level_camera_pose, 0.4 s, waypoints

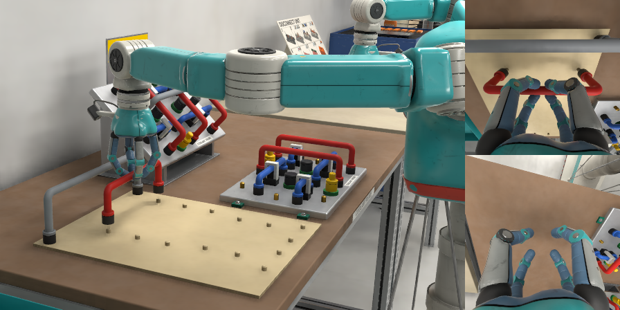R 349 324 1771, 0 100 0, -83 0 -55, 41, tips 0 -27 123, 27 0 124, 0 27 123, -27 0 123. L -172 389 1221, 0 100 0, -36 0 93, 16, tips 0 14 121, 14 0 121, 0 -15 122, -15 0 122. Base. Camera 477, 1 27 96, 100 -3 0
R587581693500600500417500445041t500500500i500500500m500500500r500500500 L457597555500600500464500593016t500500500i500500500m500500500r500500500 B500500500

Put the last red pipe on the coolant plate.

Rr501500500 L458586556500600500463500593001t500477484i468500475m500533475r533500474
